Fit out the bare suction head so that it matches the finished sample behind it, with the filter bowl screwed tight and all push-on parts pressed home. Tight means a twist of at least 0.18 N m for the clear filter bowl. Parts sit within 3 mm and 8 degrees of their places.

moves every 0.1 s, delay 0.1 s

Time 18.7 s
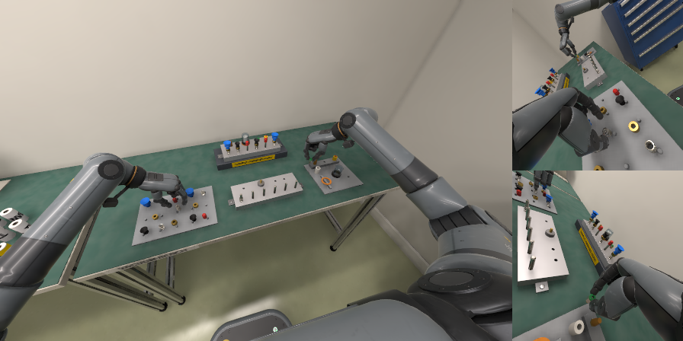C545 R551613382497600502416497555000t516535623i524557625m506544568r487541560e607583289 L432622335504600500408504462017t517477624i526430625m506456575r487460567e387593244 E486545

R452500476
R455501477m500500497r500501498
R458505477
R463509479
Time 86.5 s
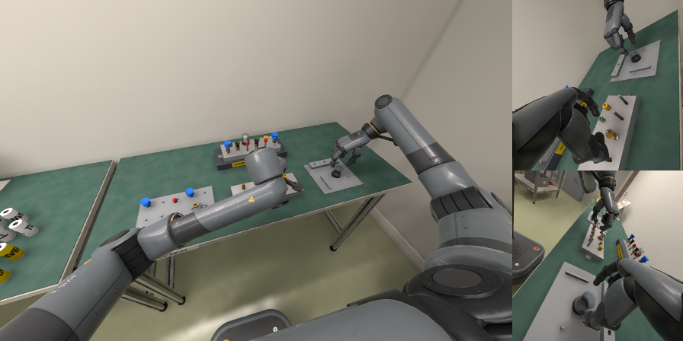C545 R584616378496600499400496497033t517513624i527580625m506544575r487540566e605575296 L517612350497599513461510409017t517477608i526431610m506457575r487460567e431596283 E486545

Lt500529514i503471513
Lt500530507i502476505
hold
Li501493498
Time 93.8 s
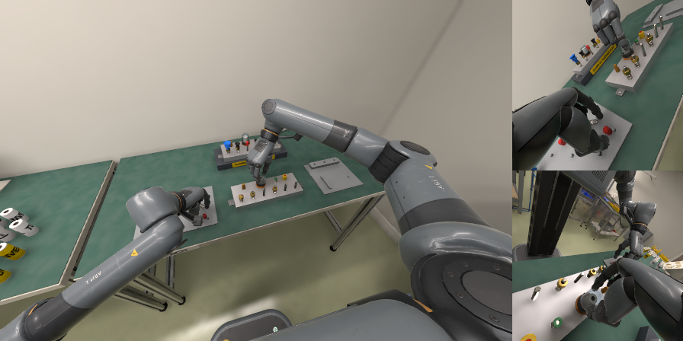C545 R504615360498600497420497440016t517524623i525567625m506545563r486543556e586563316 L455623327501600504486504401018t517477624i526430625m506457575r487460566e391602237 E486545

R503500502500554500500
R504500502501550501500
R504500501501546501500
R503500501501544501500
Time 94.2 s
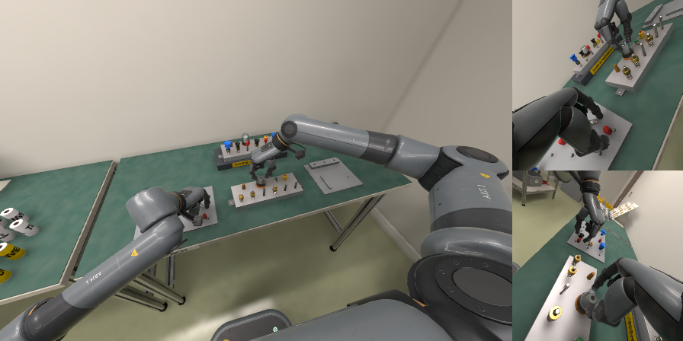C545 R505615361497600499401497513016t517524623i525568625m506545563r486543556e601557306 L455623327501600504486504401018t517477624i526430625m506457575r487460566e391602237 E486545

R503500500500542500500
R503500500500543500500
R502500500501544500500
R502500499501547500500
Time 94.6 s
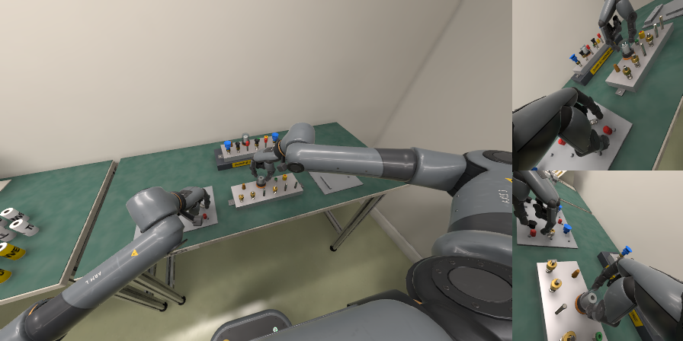C545 R505615361497600501427498569016t518524623i525567625m506545563r486543556e604560302 L455623327501600504486504401018t517477624i526430625m506457575r487460566e391602237 E486545

R502500499501551500500
R502500499501555500500
R501500499501556500500
R501501499500556499500
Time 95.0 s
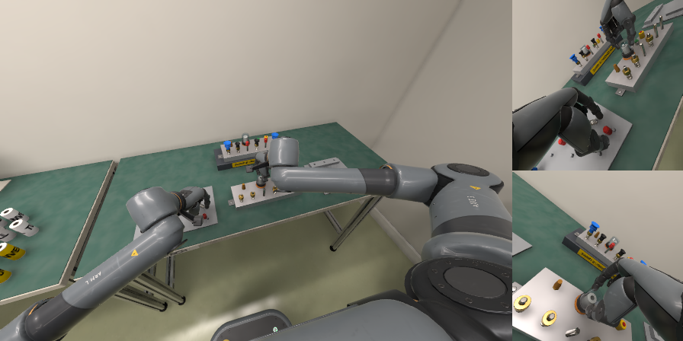C545 R506615360498600503495497600016t518524623i525567625m506545563r486543556e594572309 L455623327501600504486504401018t517477624i526430625m506457575r487460566e391602237 E486545

R500501498500556499500e448520524
R499501498499551499500e455490527
R499501498499543499500e464457529
R500500499500530499500e477454521
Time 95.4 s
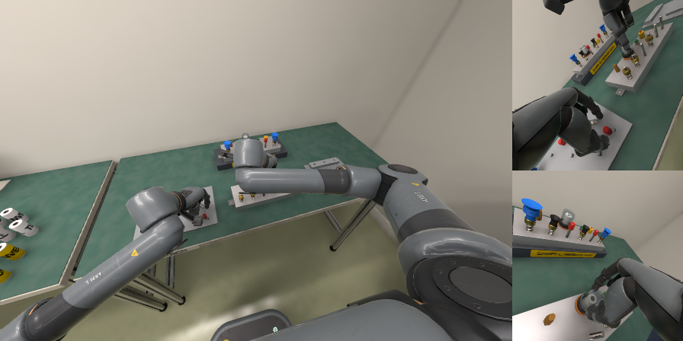C545 R505615360501600504567497574016t516523623i525566625m506545563r486543556e575569320 L455623327501600504486504401018t517477624i526430625m506457575r487460566e391601237 E486545

R501500499500514499500
hold
Re499496501
R501500500499500500500
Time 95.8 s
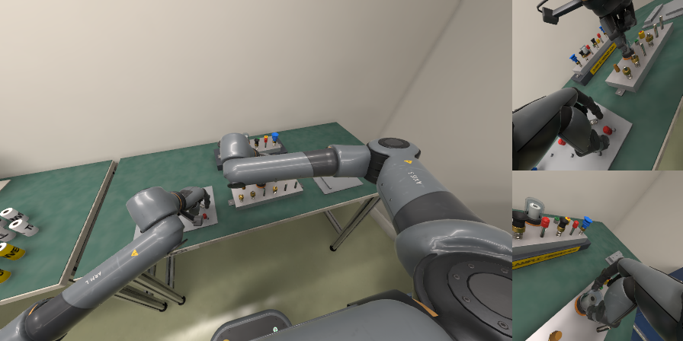C545 R505615359502600504580496560016t517523623i525566625m506545563r486543556e572563322 L455623327501600504486504401018t517477624i526430625m506457575r487460566e391602237 E486545

hold
hold
R500500499500498500500t501507499i499493498
R500500499500496500500t501500500i500499500e504492500
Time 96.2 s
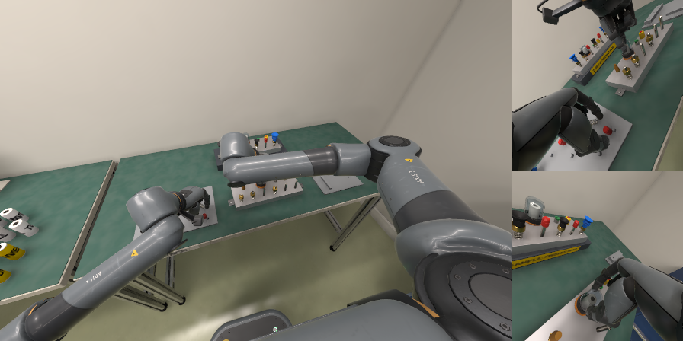C545 R505615359502600503580496560016t517523623i525566625m506545563r486543556e573563322 L455623327501600504486504401018t517477624i526430625m506457575r487460566e391602237 E486545

R500501499500494500500t500499500i500501500
R500500499500493500500t500498500i500501500
R500500500500484500500t499498500i500502500
R501500501500473500500t499497500i500502500
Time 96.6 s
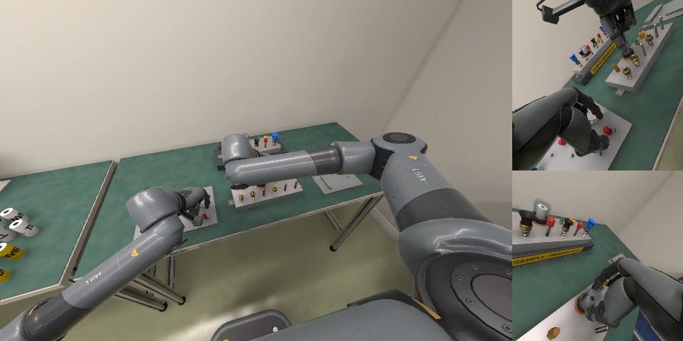C545 R505615359502600503573496568019t517521624i525569625m506545563r486543556e576560321 L455623327501600504486504401018t517477624i526430625m506457575r487460566e391602237 E486545

R501500501500461500500t500495500i501507500m500499504r500498504e533486487
R501500502500452501500t500497500m500498507r500497506
R501499502500447501500i500504500m500499508r500498507
R500500501500446500500m500500507r500499506e541482473
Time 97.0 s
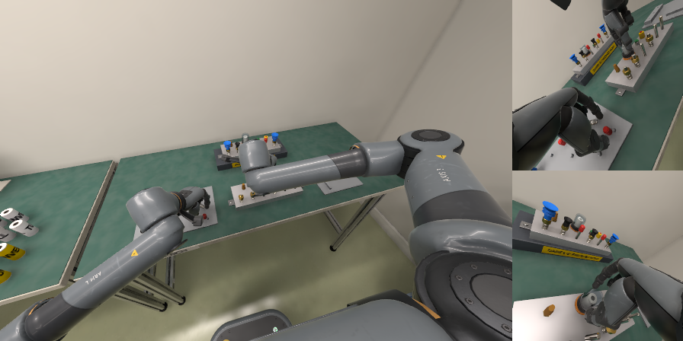C545 R505616360500600504521497598026t517517624i526575625m506543568r487541560e592554314 L455623327501600504486504401018t517477624i526430625m506457575r487460566e391602237 E486545

R499500501500445500500m500501505r500500505
R499499502500446501500m500500503
R499499502499452502500t500501500m500500502e514482485
R499499502499458502500
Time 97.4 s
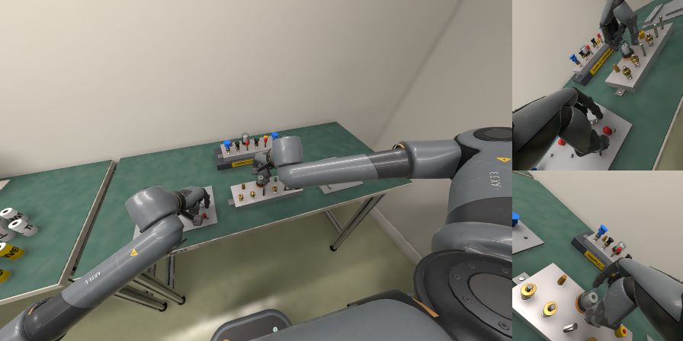C545 R505616360499600502445497583026t517517624i526575625m506544574r487540566e602546305 L455623327501600504486504401018t517477624i526430625m506457575r487460566e391601238 E486545

R499498503500462501500
R499498503500465501500
R499499502500467501500
R499500501500467500500
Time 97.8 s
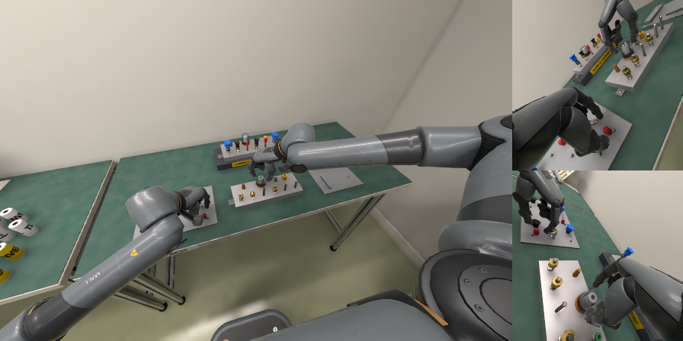C545 R505616361497600501409497542025t517518624i526575625m506544575r487540566e600540306 L455623327501600504486504401018t517477624i526430625m506457575r487460566e391601238 E486545

R499500500500463500500e488514513
R498499499499459500500
R497500499499455500500
R497500500500450500500
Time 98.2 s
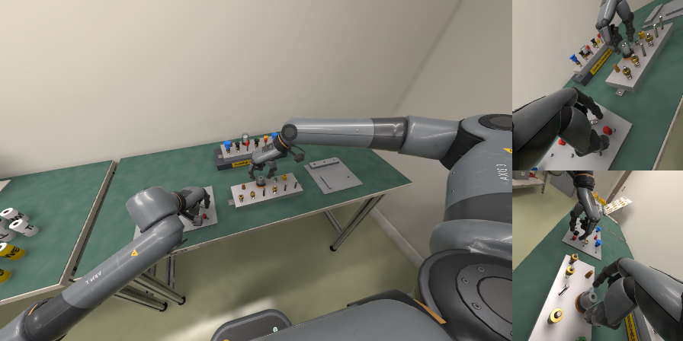C545 R504616361497600499401497487025t517518624i526575625m506544575r487540566e593548313 L455623327501600504486504401018t517477624i526430625m506457575r487460566e391602237 E486545

R498500499499447500500
R498499498499445499500e451513524
R498499498500449499500
R499500498500457499500
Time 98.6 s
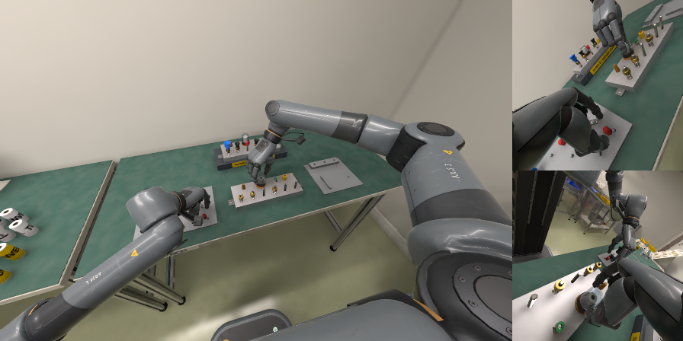C545 R503616360497600497438496422025t517518624i526575625m506544575r487540566e574554322 L455623327501600504486504401018t517477624i526430625m506457575r487460566e391602237 E486545

R500500498500469498500
R501500499500484498500
hold
hold
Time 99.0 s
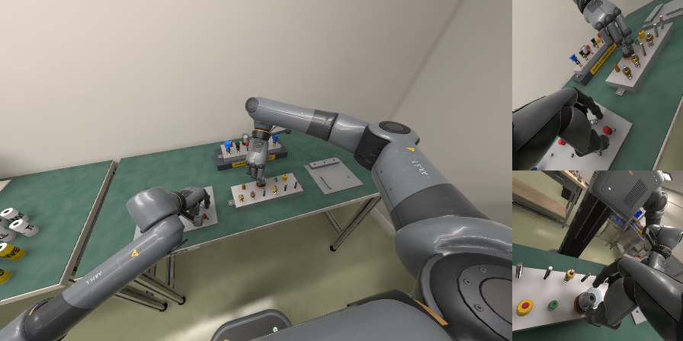C545 R503616360499600496471496404025t517518624i526575625m506544575r487540566e567555324 L455623327501600504486504401018t517477624i526430625m506457575r487460566e391602237 E486545

hold
R500500500500503499500t500505500i499493500e501495500
R501500500500506500500
R501500501500509500500t500505500i499493500
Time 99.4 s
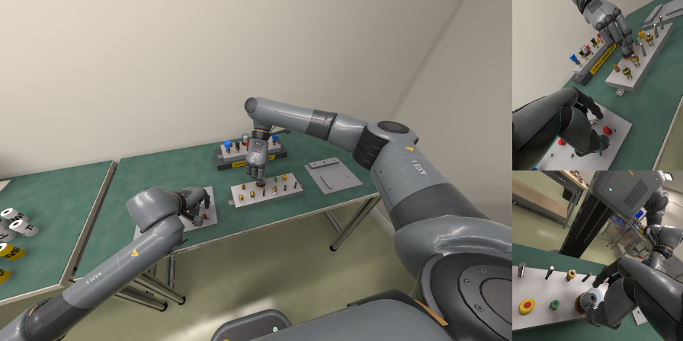C545 R503616360500600496468496405022t517520624i526572625m506544575r487540566e567554324 L455623327501600504486504401018t517477624i526430625m506457575r487460566e391602237 E486545

R501500501500514500500t500504500i499493499
R501500501500524500500t500504500i500498499
R501500501500536500500t501500500i500497499
R502500502500547500500t501505499i499492498m500500499e543490483
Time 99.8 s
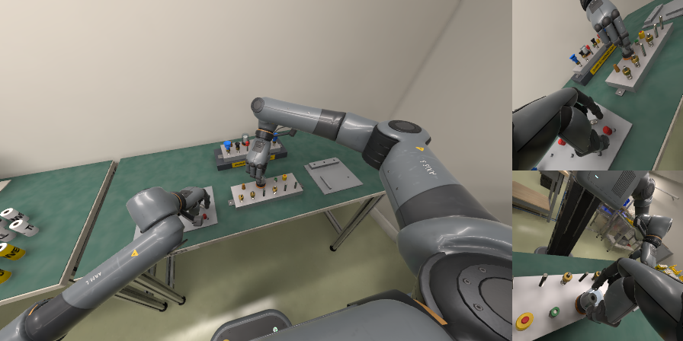C545 R503616360499600496443497418017t516523624i525569625m506544575r487540566e577554322 L455623327501600504486504401018t517477624i526430625m506457575r487460566e391602237 E486545

R502500501501554500500t502509498i499487497m500500497r500500497
R503499501501554501500t502513497i499484496
R503500501500553501500m500500497e537478474
R503500501500546501500m500500497r500500497
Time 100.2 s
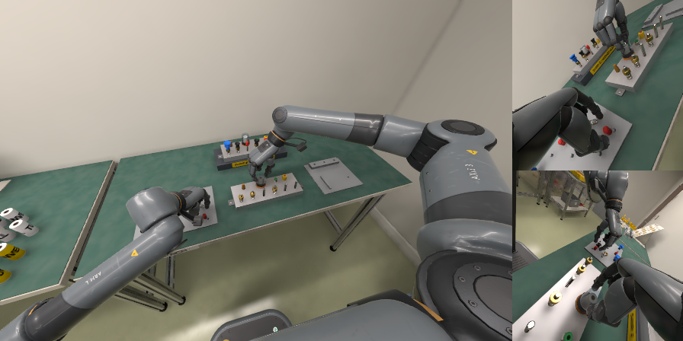C545 R504616361498600498402497481015t516524623i525567625m506544572r487540564e594546312 L455623327501600504486504401018t517477624i526430625m506457575r487460566e391602237 E486545

R503500501501538501500m500500497e516477484
R502500501501532500500m500500497r500500497
R502500501501530500500
R502500500500531500500m500500497r500500497
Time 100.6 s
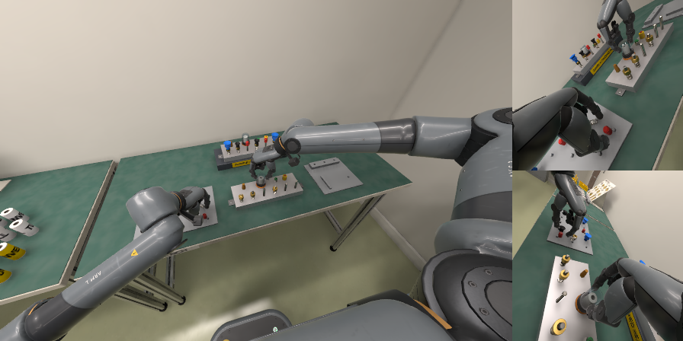C545 R505616361497600500407497535015t516524623i525567625m506544569r487540561e600539306 L455623327501600504486504401018t517477624i526430625m506457575r487460566e391602238 E486545

R502500499500532501500
R501500499501531501500
R501500499501535500500m500500497r500501498e500512502
R501500499500545499500
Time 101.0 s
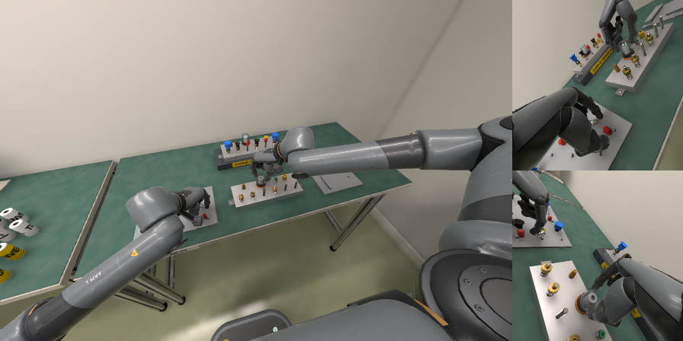C545 R505616361497600502432497574015t516524623i525567625m506544566r487540558e602543305 L455623327501600504486504401018t517477624i526430625m506457575r487460566e391602237 E486545

R501500499500554500500
R501500499501559500500m500501499r500501499e471517527
R500500499501559500500
R500500498500559499500e452514530
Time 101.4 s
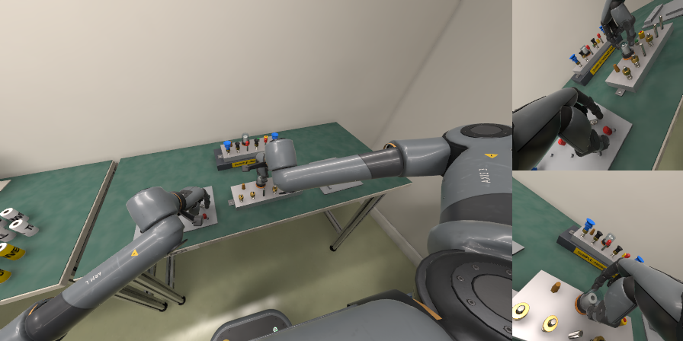C545 R505616360498600504505496600016t516523623i525566625m506544564r487542557e590551315 L455624327501600504486504401018t517477624i526430625m506457575r487460566e391602237 E486545

R500500498499556499500
R499500498499549498500e454508520
R499500498499537498500e463495514
R499500498500520499500
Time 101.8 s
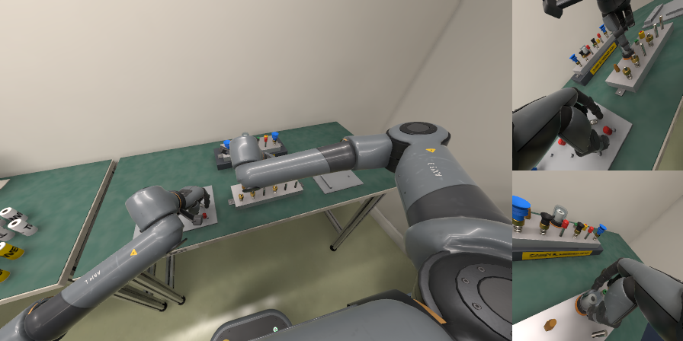C545 R506616360501600503573497568016t515523623i525566625m506545563r487542556e573553323 L455623327501600504486504401018t517477624i526430625m506457575r487460566e391601237 E486545

Re492494503
Rt504512498i499489497r500501500
Rt504513498
Rt502508499i499492498
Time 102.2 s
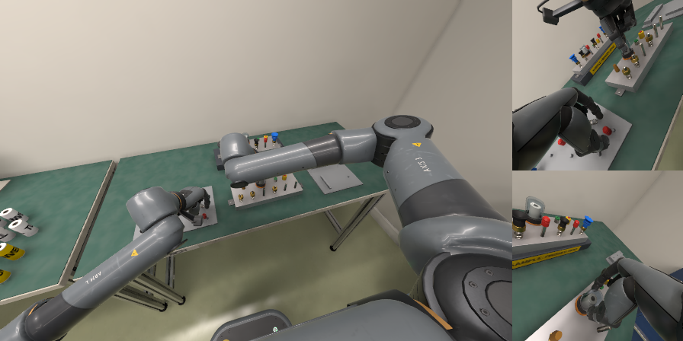C545 R505616359502600504580496560016t515523623i525566625m506545563r486543556e571551323 L455623327501600504486504401018t517477624i526430625m506457575r487460566e391601237 E486545

R500500500500498500500t500502500i500498500r500499500
R500500500500496500500t499499500i500500499r500499500
R501500500499495500500t500498500i500501500
R501500500499491500500t500498500i500501500
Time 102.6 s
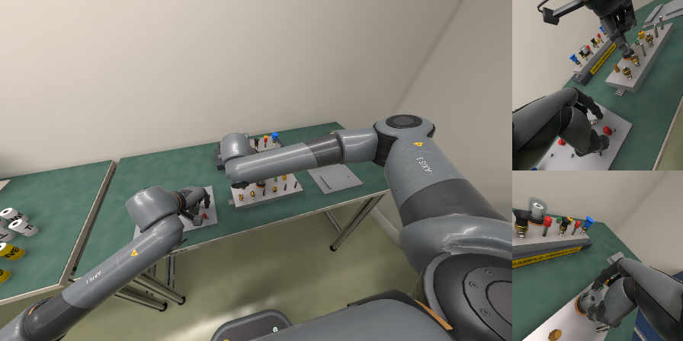C545 R505616359502600503577496563018t515522624i525568625m506545563r487542556e572551323 L455623327501600504486504401018t517477624i526430625m506457575r487460566e391601238 E486545

R500500500500482500500t500497500i500502500
R501500501501471500500t500494500i501508500m500499503r500499502
R501500501500459500500t501496500m500499507r500499505e535489485
R501500501500450500500t501499500i500505500m500498507r500498506
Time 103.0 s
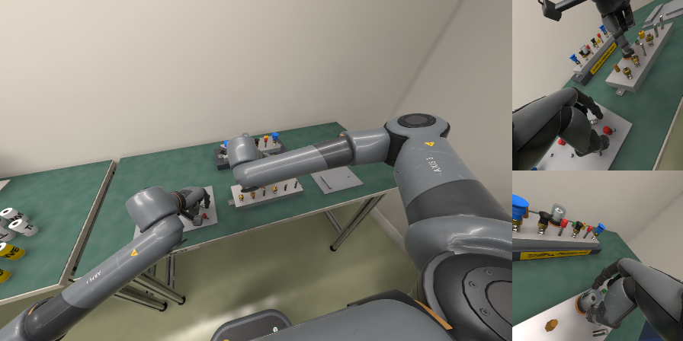C545 R505616360501600504553496585024t515518624i526573625m506544565r487542557e582548319 L455623327501600504486504401018t517477624i526430625m506457575r487460566e391602237 E486545

R501500501500446500500t501501500m500500507r500498506e543486474
R501500502500446501500t501501500m500500505r500499505
R500500502500445501500i500499500r500500504
R500500501500447501500
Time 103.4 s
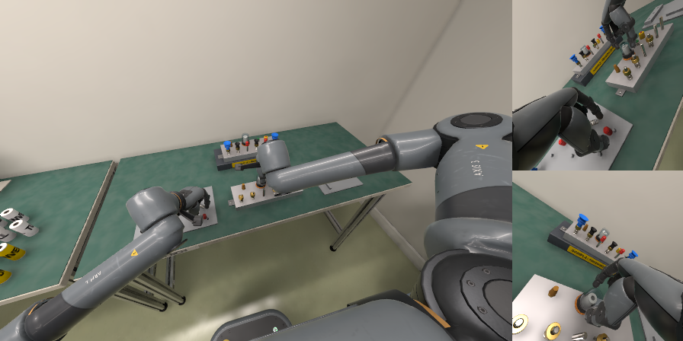C545 R505617361499600503477497597026t516518624i526576625m506543573r487539565e598544309 L455624327501600504486504401018t517477624i526430625m506457575r487460566e391602237 E486545

R500499502500455501500m500500501e512483486
R499499502499462501500
R499498502499465501500e494477500
R499498502500468501500
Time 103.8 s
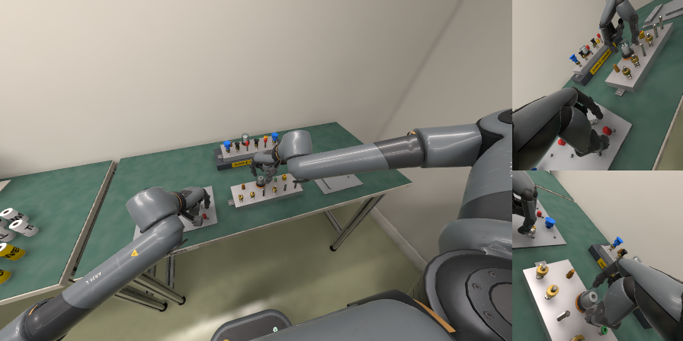C545 R505616361498600501423498563025t517518624i526575625m506543575r487540566e599536306 L455623327501600504486504401018t517477624i526430625m506457575r487460566e391602237 E486545

R499499502501472501500
R499500501500473500500e494505507
R499500500499471499500e496521509
R498500499499465499500e494533512
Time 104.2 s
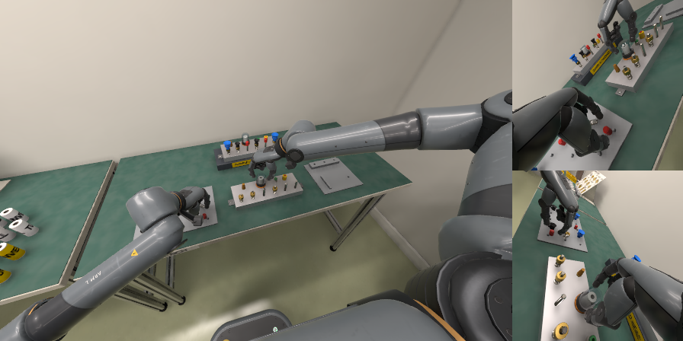C545 R505616361497600500403497526025t517518624i526575625m506543575r487540566e596536309 L455623327501600504486504401018t517477624i526430625m506457575r487460566e391602238 E486545

R498500499500459500500e488535515
R498500499499453500500
R498499498499448500500
R498500498499447500500
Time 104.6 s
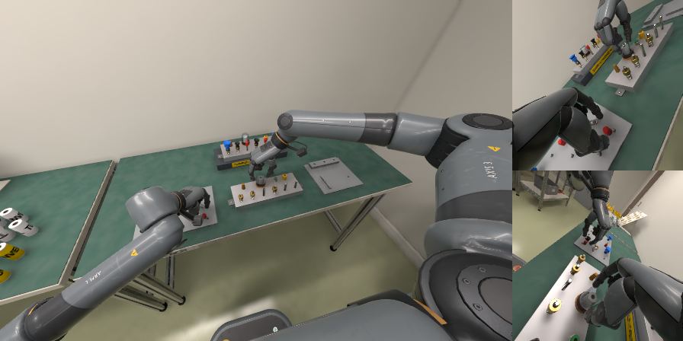C545 R504615361497600498407497464025t517518624i526575625m506543575r487540566e587549316 L455623327501600504486504401018t517477624i526430625m506457575r487460566e391601237 E486545

R498501498500446499500e451511523
R499500498500450499500
R500500499500459499500e460500513
R500500499500474498500
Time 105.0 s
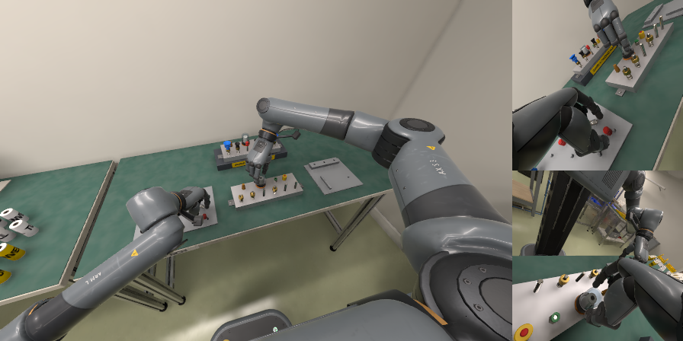C545 R503616360498600496455495411025t517518624i526575625m506543575r487540566e569553324 L455623327501600504486504401018t517477624i526430625m506457575r487460566e391602237 E486545

R501499500500489498500
hold
hold
R500501500500502499500t500501500i500497500
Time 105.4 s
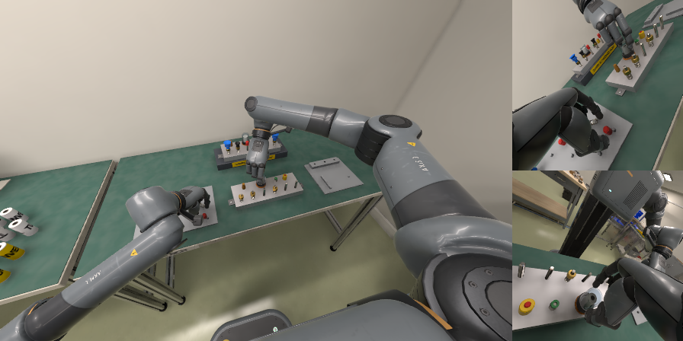C545 R503615360499600496470496405025t517518624i526575625m506543575r487540566e566552325 L455623327501600504486504401018t517477624i526430625m506457575r487460566e391601238 E486545

R500501500500505499500t500505500i499493500
R500500500500509500500
R501500501501514500500t500505500i499493500
R501500501501524500500t500504500e523494494
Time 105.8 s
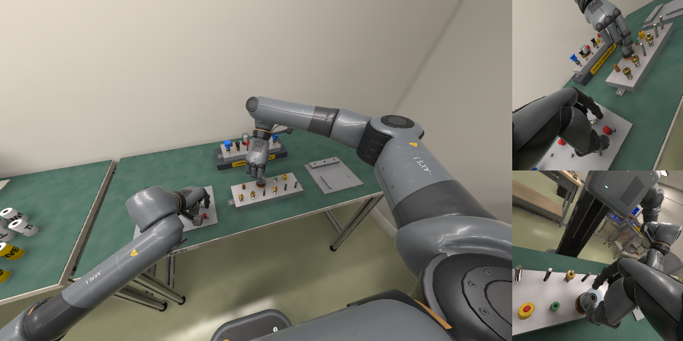C545 R503615360500600496461496408018t517522624i526569626m506543575r487540566e569552324 L455623327501600504486504401018t517477624i526430625m506457575r487460566e391601237 E486545

R501500501500536500500t500504500i500498499
R502500502500547500500t501503499i500493498
R502501502500554501500t501508498i499489497m500500498r500501498e547485477
R502500501500554501500t502512497i499484495m500500497r500500497
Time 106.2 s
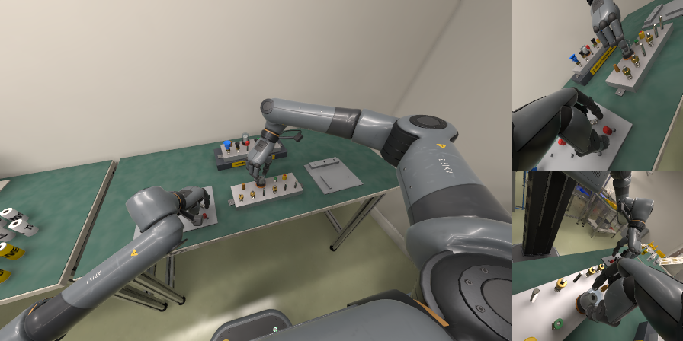C545 R504616361499600497417497444016t516523624i525569625m506543575r487540566e586548317 L455623327501600504486504401018t517477624i526430625m506457575r487460566e391601237 E486545

R503499502501552501500
R502500502501545500500m500500497r500500497e525478479
R502500501501537501500i499485496m500500497r500500497e515476484
R503500501501532501500m500500497
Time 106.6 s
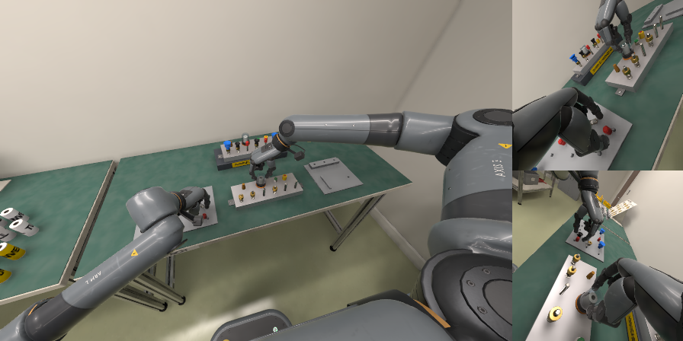C545 R504616361498600499401498512015t516524623i525567625m506543571r487540563e596539309 L455623327501600504486504401018t517477624i526430625m506457575r487460566e391602238 E486545

R503500501500530501500m500500497r500500497
R502500500500530500500e512506491
R502500499500531500500m500500497r500501497
R502500499501533500500
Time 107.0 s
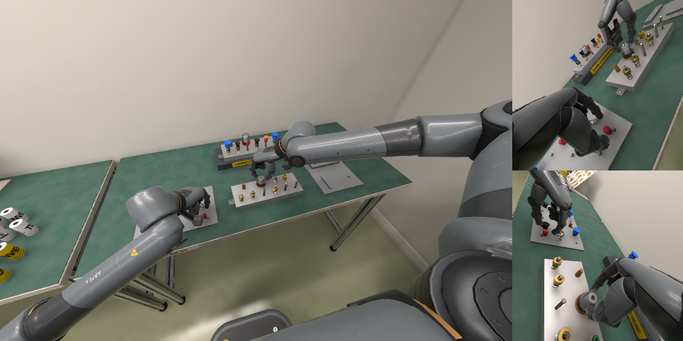C545 R505616361497600500416497554015t516524623i525567625m506544568r487540559e601539305 L455623327501600504486504401018t517477624i526430625m506457575r487460566e391601237 E486545

R501500499501535500500m500500497r500501498
R502500499500543500500
R502500498500552500500
R501500498501557500500m500501499r500501499e472514525
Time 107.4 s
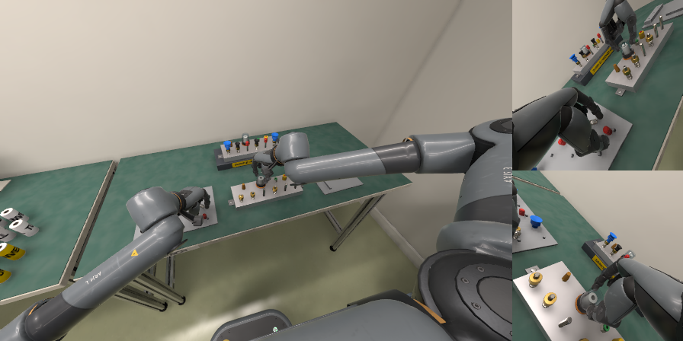C545 R505616361498600502459497591015t516524623i525567625m506544565r487541557e599546308 L455623327501600504486504401018t517477624i526430625m506457575r487460566e391602237 E486545

R501500498501559500500 Le500500500
R500500498500558499500
R499500498499557499500e450515527
R499500498499551498500e454508521
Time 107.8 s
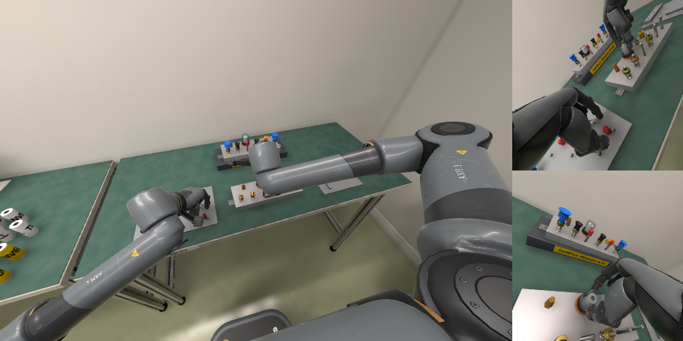C545 R506616360499600504542497591016t516523623i525566625m506544564r486542556e581553320 L455623327501600504486504401018t517477624i526430625m506457575r487460566e391602238 E486545

R499500498500540498500e462494515
R499500498500523498500
R500499499499509499500
R500499499t504512498i499489497
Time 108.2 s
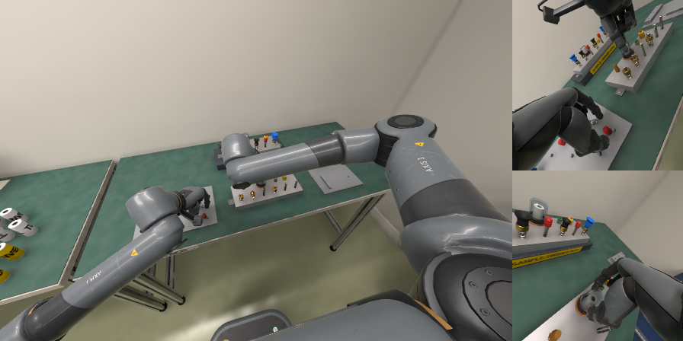C545 R506616360502600504580496561016t515523623i525566625m506544564r486542556e572551323 L455623327501600504486504401018t517477624i526430625m506457575r487460566e391601238 E486545

Rt504508499i499493498
Rt504506499i500495498r500500501
Rt503506499m500500501
Rt502506499i499493498r500500502
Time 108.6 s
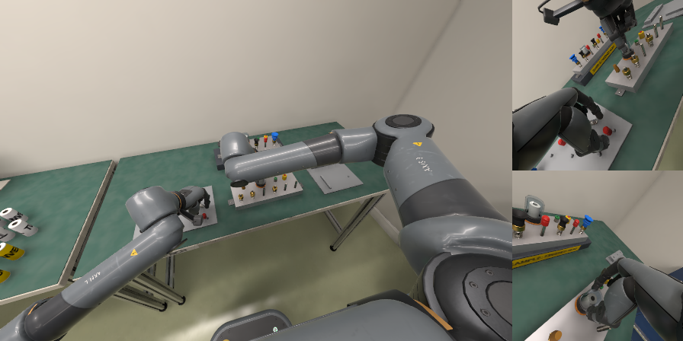C545 R505616359502600503580497560017t517522623i525567625m506544564r486542557e571551323 L455623327501600504486504401018t517477624i526430625m506457575r487460566e391601238 E486545

Rm500500502
R499499500
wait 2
R500499500500498500500t501504499i499495499
R500499500500496500500t501501500i500498500
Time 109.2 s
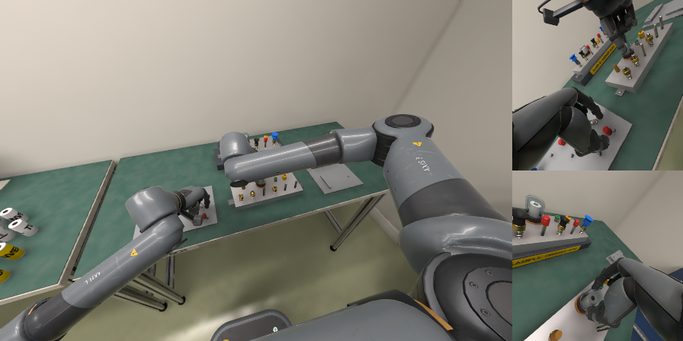C545 R505616359502600503580497560017t517523623i525567625m506545566r487542558e571551323 L455623327501600504486504401018t517477624i526430625m506457575r487460566e391601237 E486545

R500499500500495500500t500499500i500501500
R500499500500493500500t500499500i500501500e505494499
R500500500500484500500t500498500i500502500
R501500501501473500500t500497500i500502500
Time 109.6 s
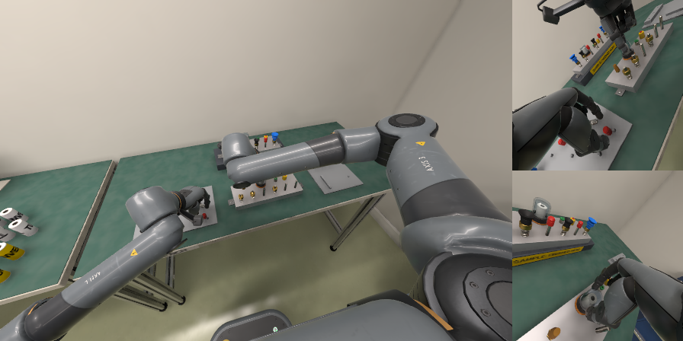C545 R505615359502600503573497568019t517521623i525569625m506545566r487542558e574549322 L455623327501600504486504401018t517477624i526430625m506457575r487460566e391601237 E486545

R502501501500461500500t500496500i501506500m500500501r500499501
R502501501500452500500t500498500m500499505r500499504e540487480
R501500501500447500500t500499500m500499507r500498506
R500499501500445501500m500500506r500499505
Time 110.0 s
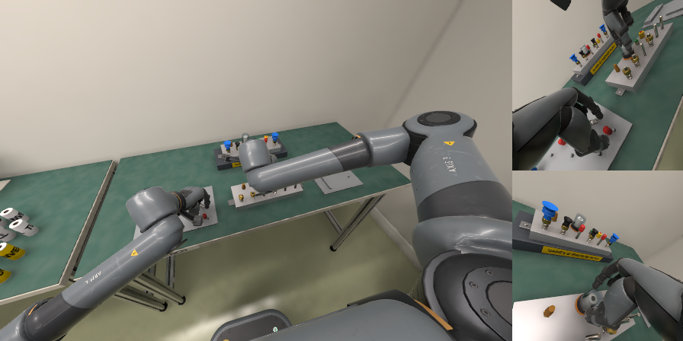C545 R505616360500600504521496598025t517518623i526574625m506544568r487541561e589545315 L455623327501600504486504401018t517477624i526430625m506457575r487460566e391601237 E486545

R500500501500445501500m500500504r500499504
R500500502500447501500m500500503r500500503e525486477
R500500502499454501500
R499499502499460501500e502481494
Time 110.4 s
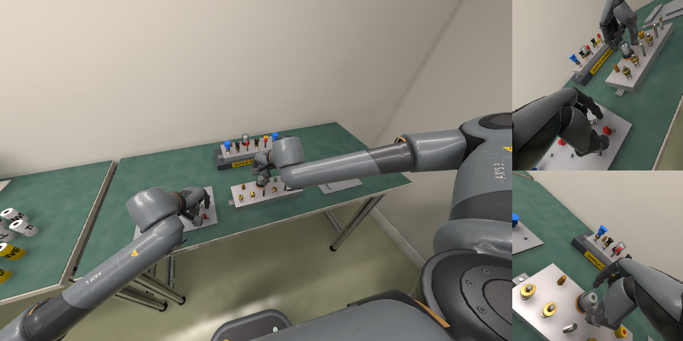C545 R505616361498600502445497584025t517518623i526575625m506543574r487540566e600540306 L455623327501600504486504401018t517477624i526430625m506457575r487460566e391602237 E486545

R499500501500463501500
R499499502500468501500
R500499502500472501500
R499499502500474500500
